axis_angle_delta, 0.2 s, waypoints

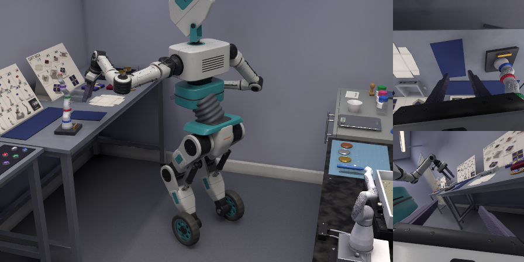R 304 -56 30, 17 98 -7, 81 -18 -56, 128. L 384 533 128, 34 19 -92, -60 79 -6, 59. Base. Camera -1940 1898 1041, 67 -63 -39, -69 -73 0

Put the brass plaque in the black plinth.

done
